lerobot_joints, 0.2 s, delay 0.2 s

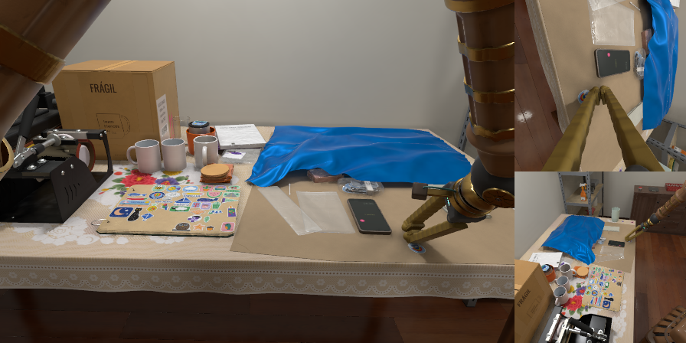R joints 16 38 108 74 37 -35, 956 -79 26, 46 47 -75, 53 54 66, 0. Camera 244 -287 462, 64 65 -41, 72 -70 1
{"j1.pos": 16.2, "j2.pos": 38.4, "j3.pos": 107.5, "j4.pos": 74.4, "j5.pos": 37.0, "j6.pos": -35.2, "grip.pos": 0}

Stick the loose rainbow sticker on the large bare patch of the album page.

{"j1.pos": 16.7, "j2.pos": 38.5, "j3.pos": 108.0, "j4.pos": 74.4, "j5.pos": 37.1, "j6.pos": -35.7, "grip.pos": 0}
